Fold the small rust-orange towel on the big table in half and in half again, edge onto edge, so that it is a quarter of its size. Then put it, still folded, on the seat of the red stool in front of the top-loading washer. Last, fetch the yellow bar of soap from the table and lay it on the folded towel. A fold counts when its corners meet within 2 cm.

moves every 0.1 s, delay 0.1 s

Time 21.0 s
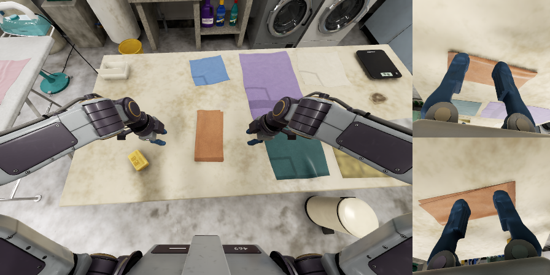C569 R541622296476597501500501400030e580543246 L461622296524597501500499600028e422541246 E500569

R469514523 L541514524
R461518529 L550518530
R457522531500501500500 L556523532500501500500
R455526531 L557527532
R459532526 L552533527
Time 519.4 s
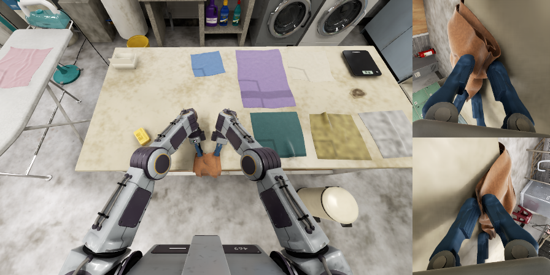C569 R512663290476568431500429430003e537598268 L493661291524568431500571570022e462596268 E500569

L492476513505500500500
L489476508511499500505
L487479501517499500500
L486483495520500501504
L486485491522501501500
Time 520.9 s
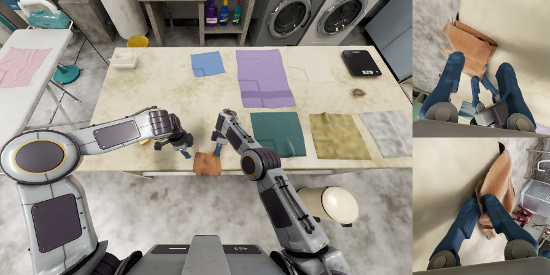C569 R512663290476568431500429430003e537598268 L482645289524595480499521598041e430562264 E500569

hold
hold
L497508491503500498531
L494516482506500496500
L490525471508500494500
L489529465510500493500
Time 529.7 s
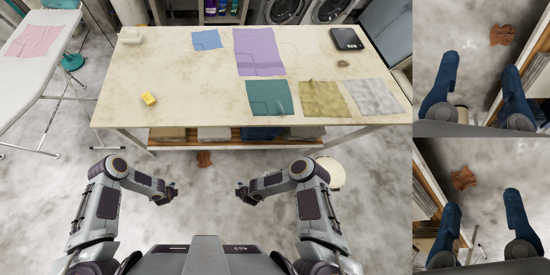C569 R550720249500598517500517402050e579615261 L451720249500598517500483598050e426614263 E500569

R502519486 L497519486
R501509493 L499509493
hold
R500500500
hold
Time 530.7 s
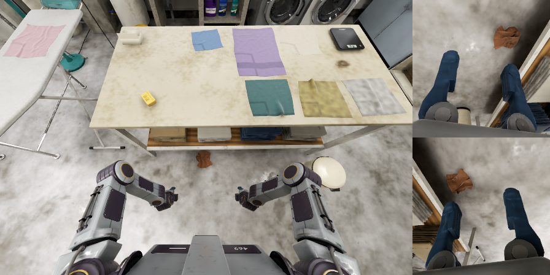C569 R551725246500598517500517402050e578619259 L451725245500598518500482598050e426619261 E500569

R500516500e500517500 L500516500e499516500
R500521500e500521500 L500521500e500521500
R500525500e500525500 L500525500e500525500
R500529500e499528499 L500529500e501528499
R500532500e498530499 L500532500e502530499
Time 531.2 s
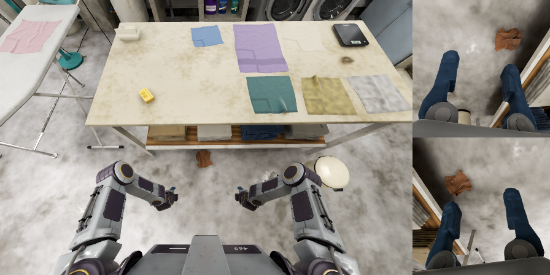C569 R551726246500598517500517402050e578618258 L451726245500598518500482598050e426618260 E500569

R500531500e498530499 L500531500e502530499
R500530500e499529499 L500530500e501529499
R500526500e500526500 L500526500e500526500
R500526500e500526500 L500526500e500526500
R500526500e500526500 L500526500e500526500
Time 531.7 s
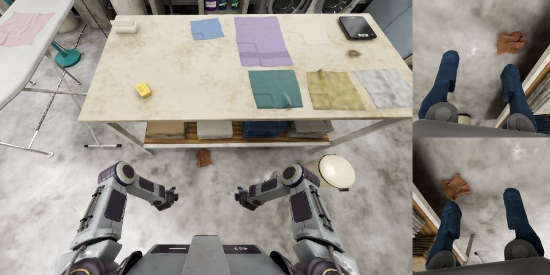C569 R551727245500598517500517402050e577620258 L451727245500598517500483598050e427620260 E500569

R500526500e500526500 L500526500e500526500
R500525500e500525500 L500525500e500525500
R500524500e500525500 L500524500e500525500
R500524500e500525501 L500524500e500525500
R500527500e500527500 L500527500e500527500
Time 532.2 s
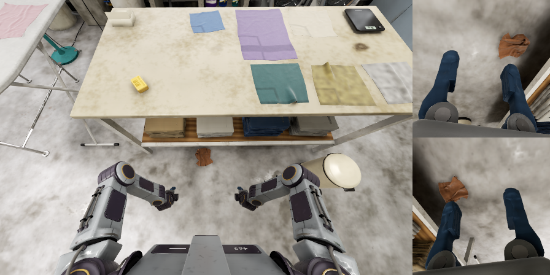C569 R551727245500598517500517402050e577620258 L451727245500598518500482598050e427620260 E500569

R500527500e500527500 L500527500e500527500
R500527500e500527500 L500527500e500527500
R500526500e500526500 L500526500e500526500
R500526500e500526500 L500526500e500526500
R500526500e500526500 L500526500e500526500
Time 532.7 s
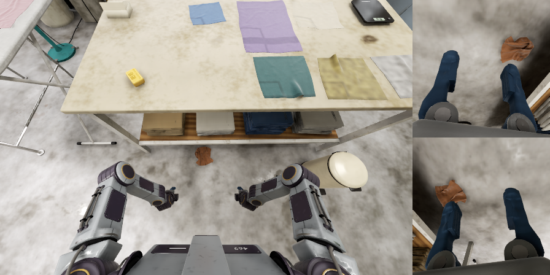C569 R551727245500598517500517402050e577620258 L451727245500598518500482598050e427620260 E500569

R500526500e500526500 L500526500e500526500
R500526500e500526500 L500526500e500526500
R500525500e500526500 L500525500e500526500
R500525500e500526500 L500525500e500526500
R500525500e500525500 L500525500e499525500
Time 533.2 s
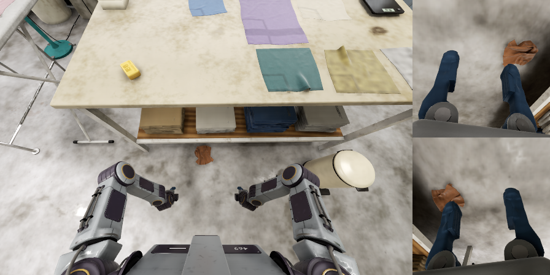C569 R551727245500598517500517402050e577620258 L451727245500598518500482598050e427620260 E500569

R500525500e500525500 L500525500e500525500
R500525500e500525500 L500525500e500525500
R500526500e500526500 L500526500e500526500
R500527500e500527500 L500527500e500527500
R500527500e500527500 L500527500e500527500
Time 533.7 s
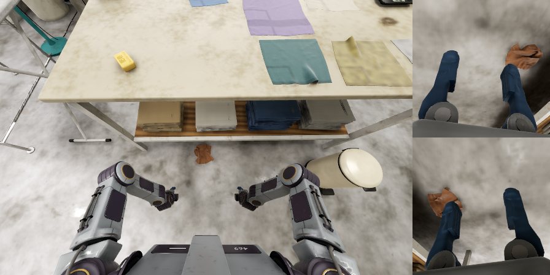C569 R551727245500598517500517402050e577620258 L451727245500598518500482598050e427620260 E500569

R500527500e500527500 L500527500e500527500
R500526500e500526500 L500526500e500526500
R500525500e500525500 L500525500e500525501
R500525500e500525500 L500525500e500525500
R500525500e500525500 L500525500e500525500
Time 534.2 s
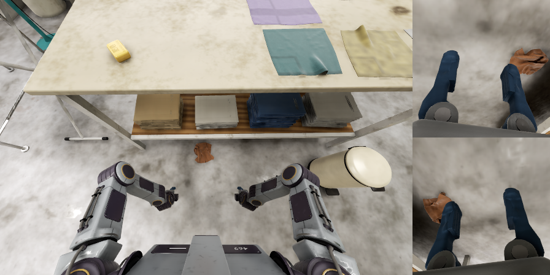C569 R551727245500598517500517402050e577620258 L451727245500598518500482598050e427620260 E500569

R500525500e500525500 L500525500e500525500
R500525500e500526500 L500525500e500526500
R500525500e501526500 L500525500e500526501
R500524500e502525501 L500524500e499525501
R500521500e503523502 L500521500e497522502
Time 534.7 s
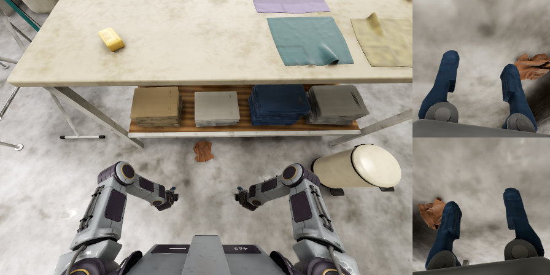C569 R551726245500598517500517402050e577620258 L451726245500598518500482598050e427620260 E500569

R500516500e502518501 L500516500e498518501
R500511500e501512501 L500511500e499512501
Le500506500
hold
R500502500
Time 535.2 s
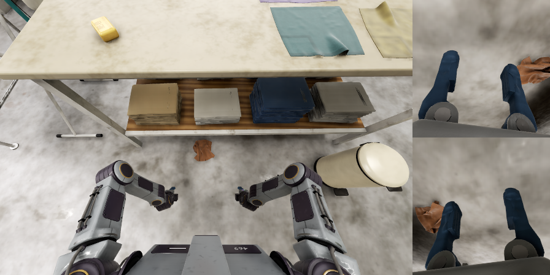C569 R551725245500598517500517402050e578619259 L451725245500598518500482598050e426618261 E500569

L500501500
R500501500
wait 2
R500499495500500500522 L500503486497500500500
R500498488 L500506470493500500500
R500498480 L500509452489500500500
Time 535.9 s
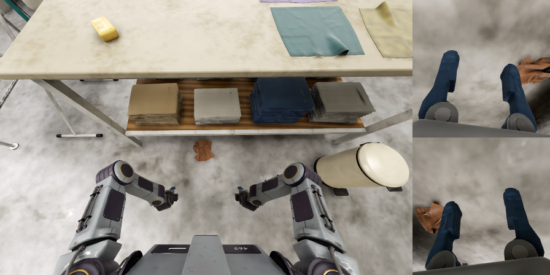C569 R551725245500598517500517402053e578619258 L451725244500599516500484599050e426620260 E500569

R501497475 L500510440486500500500e501520488
R501497473 L500511433485500500500e501524484
R500497473500501500500 L500511431485500500500e502525482
R500497475 L500511435485501500500e504524482
R500497477 L500510441486501500500e504522482
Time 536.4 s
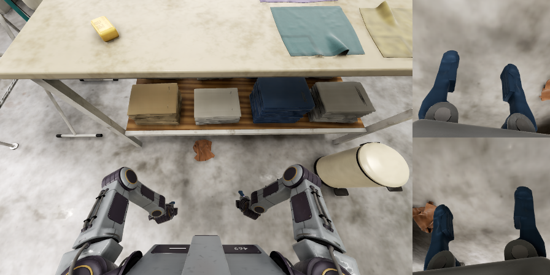C569 R551723235500598517500517402072e578622257 L451729219500600497500503600050e428629254 E500569

R500497480 L500508450488500500500
R500498485 L500506460491500500500
R500499490 L500504474494500500500
L500502487
hold
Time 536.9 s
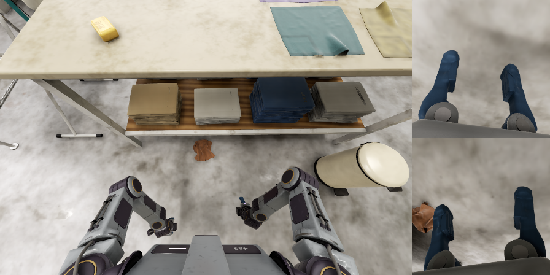C569 R551722228500598517500517402072e578624256 L451732201500599483500517599050e429635249 E500569

hold
hold
hold
R500502500 L500502500
R500508500e502509499 L500508500e499508500
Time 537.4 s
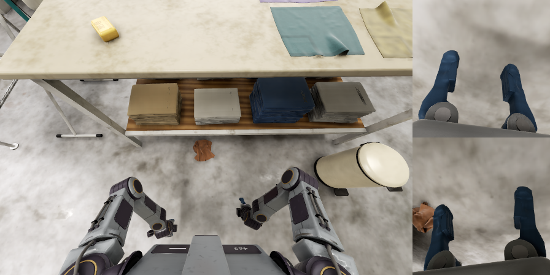C569 R551722228500598517500517402072e578624256 L451733201500598483500517598050e429635249 E500569

R500517500e502518499 L500517500e499517500
R500526500e501526499 L500526500e500526499
R500532500e498531498 L500532500e502530498
R500533500e498531499 L500533500e502530498
R500530500e499530499 L500530500e501529499
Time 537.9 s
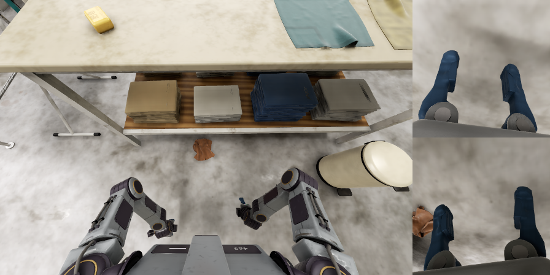C569 R551724228500598517500517402072e578625255 L451734201500598483500517598050e429635248 E500569

R500528500e500528500 L500527500e500528500
R500526500e500527500 L500526500e499527500
R500523500e501525501 L500524500e498525501
R500516500e502519502 L500516500e498520502
L500508500
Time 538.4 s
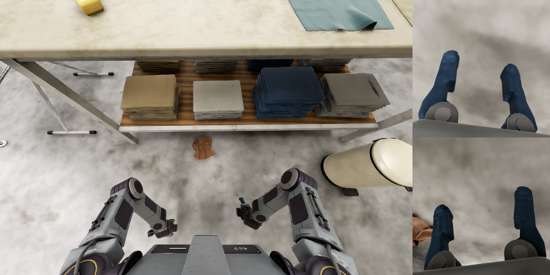C569 R551722228500598517500517402072e578623255 L451733201500598483500517598050e429634249 E500569

hold
hold
hold
hold
B501501500
B506504500
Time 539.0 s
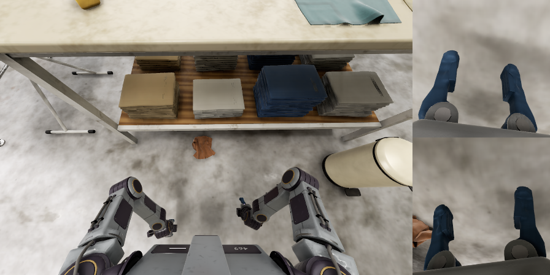C569 R551722228500598517500517402072e578624256 L451732201500598483500517598050e429634249 E500569

B514510500
B523517500
B532525500
B540531500
B546535500
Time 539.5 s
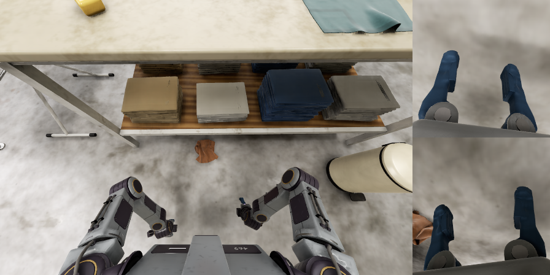C569 R551722228500598517500517402072e578624256 L451732200500598483500517598050e428634249 E500569

B551538500
B554541500
B555542500
B555542500
B553540500
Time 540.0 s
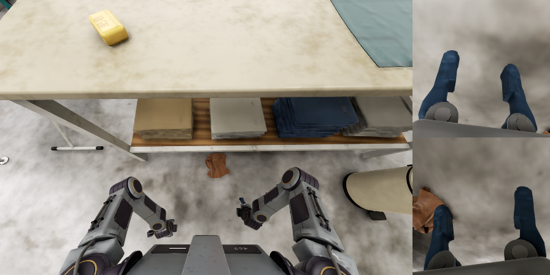C569 R551722228500598518500518402072e578624255 L451732201500598483500517598050e429635249 E500569

B549538500
B543533500
B537528500
B530522500
B521516500
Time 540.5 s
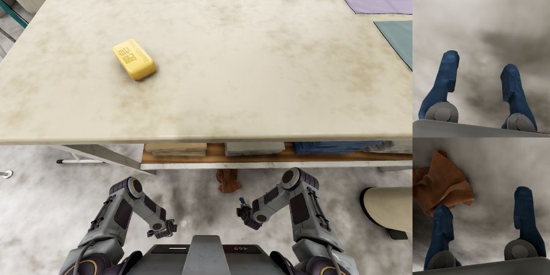C569 R551722228500598518500518402072e578624255 L450732201500598483500517598050e429635249 E500569

B511509500
hold
hold
hold
hold
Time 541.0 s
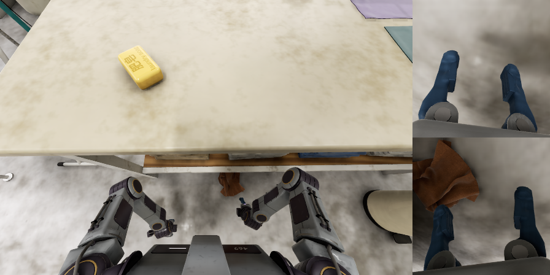C569 R551722228500599517500517401072e578623256 L451732200500598482500518598050e428634249 E500569

L498500503
hold
hold
hold
hold
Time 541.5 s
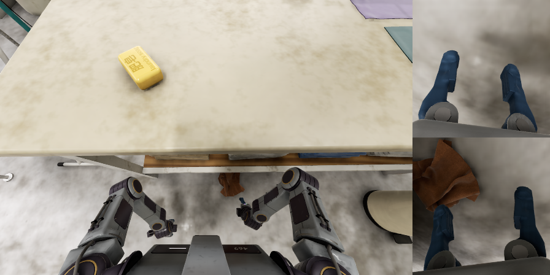C569 R551722228500598517500517402072e578624256 L451732201500598483500517598050e429634249 E500569

hold
hold
hold
hold
R491508500499501502460 L509505508502499498474
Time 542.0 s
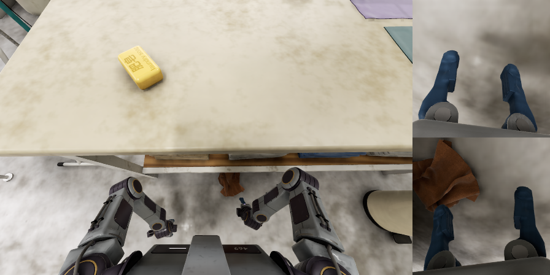C569 R551722228500598517500517402072e578624256 L451732201500598483500517598050e429635249 E500569

R480516502497503505460 L519510518504498496500
R467526504495504508460 L529515529506496493500
R460532505494505510500 L535519536507495491500
R455535505493506511460 L540521540508495490500
R454536505493506512500e478524485 L542521541508495489500
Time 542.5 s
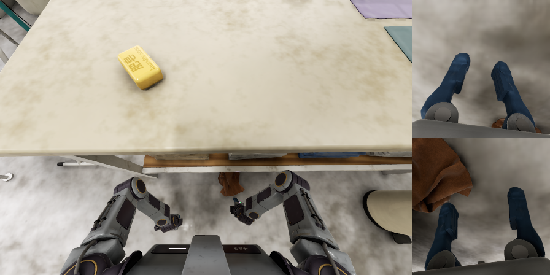C569 R539733229491599512493511401050e572630253 L462738211510599490497510599024e433636249 E500569

R456533505493506511500e478523483 L540519538508495490500
R461530504494505510500e479521482 L536517535507495491500
R466525504495504509500e480518484 L530515530506495492500
R472520503496503507500 L524512524505496493500
R482513502498502505500 L516508516
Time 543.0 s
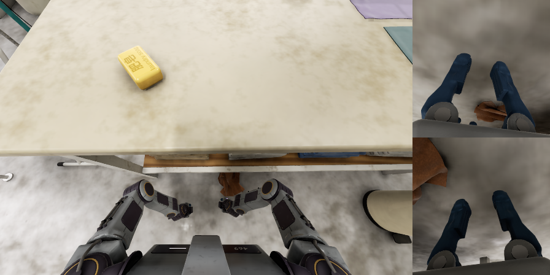C569 R522745231477597504485501401026e563639246 L477746226523597501490501600024e439639246 E500569

hold
hold
hold
hold
hold
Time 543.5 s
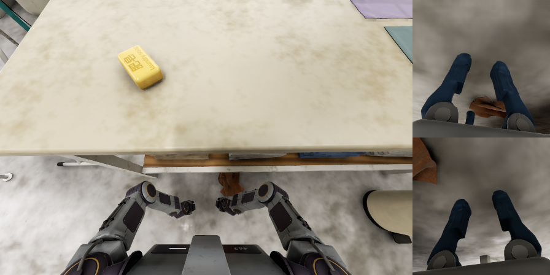C569 R521746232476597504484500401026e561640245 L478746227524597502490500599024e441640245 E500569

hold
B500499500
B503493500
B509481500
B515467500
B520455500
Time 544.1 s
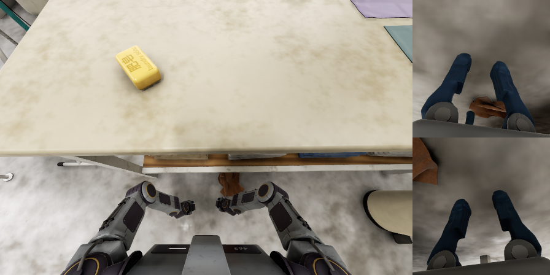C569 R520746231475597504484500401026e564640246 L477746227524597502490500599024e444640247 E500569

B523447499
L506500502 B525443499
B525444499
B523448500
B520456500
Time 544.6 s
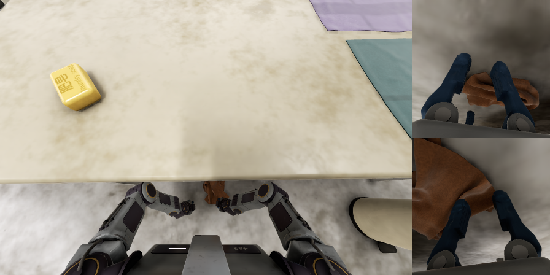C569 R521746232476597504484500401026e563640246 L478746227524597502490500599024e443640247 E500569

B515467500
B509481500
hold
hold
hold
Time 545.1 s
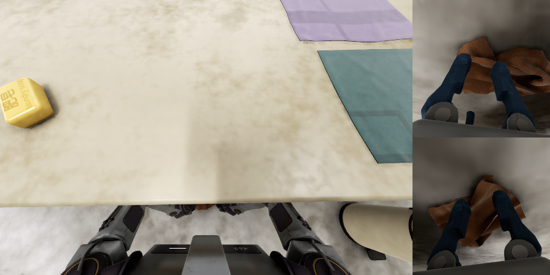C569 R521746232476597504484500401026e560640244 L479746228524597502490500599024e440640245 E500569

hold
hold
hold
hold
hold
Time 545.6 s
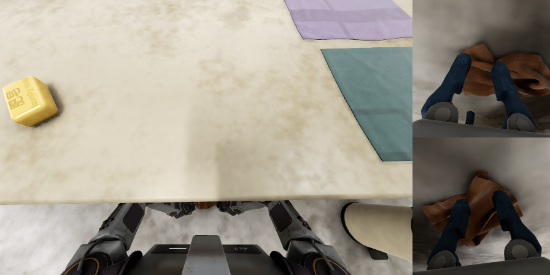C569 R521746232476597504484500401026e561640244 L478746227524597502490500599024e440640245 E500569

R490507500500497500495 L504506500500501500497
R485513502500495500500 L514513503500502500500
R481517503500493500500 L521517504500503500500
R481516503500493500500 L520516503500503501500
R486511501 L513510501
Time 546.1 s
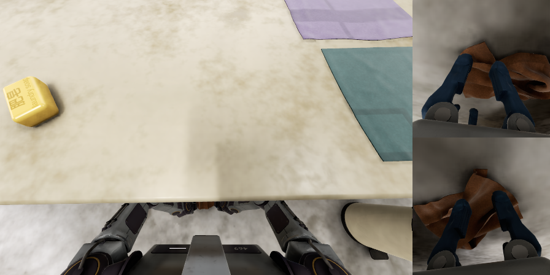C569 R516751232476597503489500401021e554643241 L482750228524597502492500600021e446643241 E500569

hold
R497501501
R499500501
hold
hold
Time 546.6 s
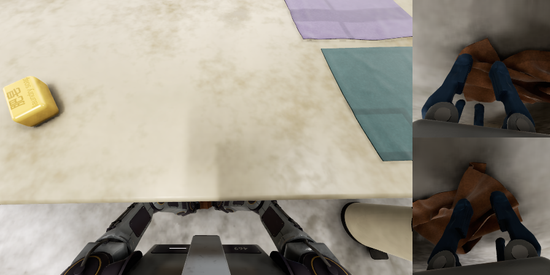C569 R514753233476597502493500400021e552644239 L485752229524597501493500600021e448643240 E500569

hold
hold
hold
hold
L500501501
R500502500 L500503501
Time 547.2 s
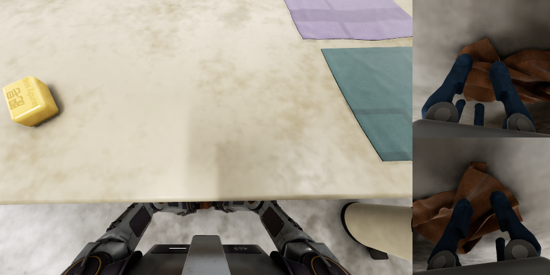C569 R513753233476597502493500400021e552644239 L485752229523597502493500600021e448643240 E500569

R501504500 L501505500500500499500
R501505500 L501506500
R501505500 L501506500
R501505501 L501506501
R501506501499499500500 L501506501
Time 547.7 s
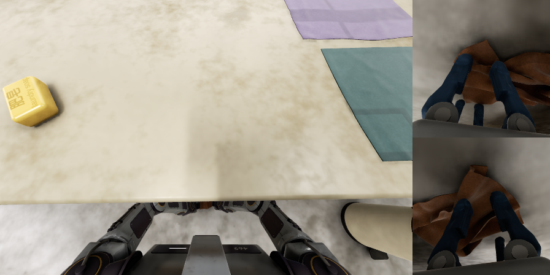C569 R514754233476597502493500400021e551645237 L485754229524597502493500600021e449645238 E500569

R502506501 L501506501
R502506501 L501506500
R501506500 L501506500
R500506500 L500506500
R500506500 L500506500
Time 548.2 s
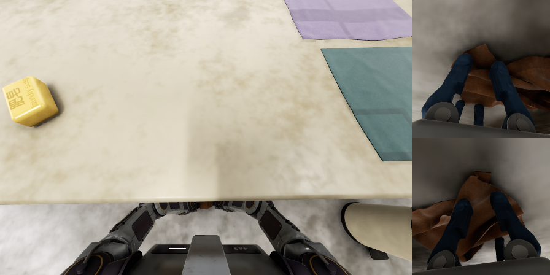C569 R514757233475597501493499400021e549646234 L485757229524597501493500600021e451646234 E500569

R500506500 L500506500
R500506500 L500506500
R500506500 L500506500
R500506500 L500506500
R500506500 L500506500
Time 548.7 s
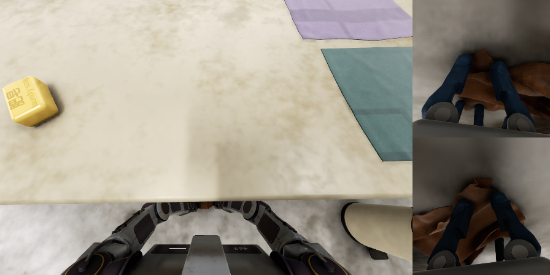C569 R514759233475597501493499400021e546648230 L485759229524597501493500600021e453648230 E500569

R500500499 L500500500
R500499499
hold
hold
hold
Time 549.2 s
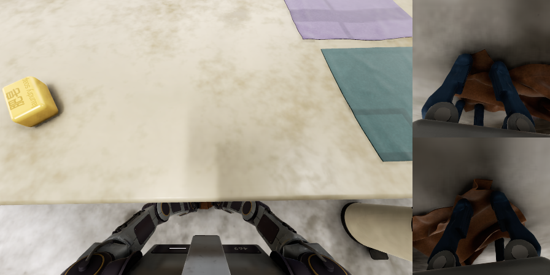C569 R514759233476597501493500400021e547648231 L485759229524597501493500600021e453648231 E500569

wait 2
R500501500 L500501500
R500502500 L500502500
hold
R500502499
R500502499500500500490 L500502500501500500490
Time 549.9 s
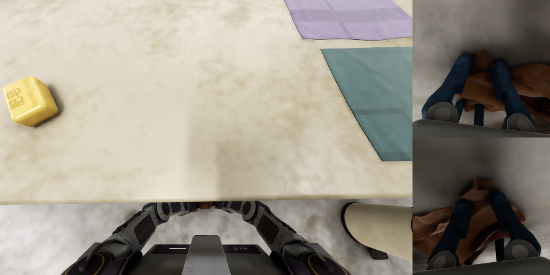C569 R514759233476597501493500400021e546648230 L485759229524597501493500600021e453648230 E500569

R500502499500500500490 L500502500501500500490
R500501499500500500490 L500501500501500500490
R500500497499500500492
R500500497499500500495 L499501500501500500492
R500501499 L499501501500500500495
